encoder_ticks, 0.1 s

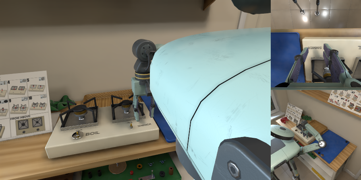R joints 44 107 -55 128 -54 104 -89, 495 134 130, 0 1 -100, -5 100 1, 47. Torso joints 581. Base. Camera 6 233 443, 91 -13 -39, -15 -99 -4
2545,3267,1421,3500,1430,3233,1040,47,581,0,0,2048

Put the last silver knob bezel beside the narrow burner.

2670,3261,1445,3529,1453,3240,950,47,581,0,0,2048
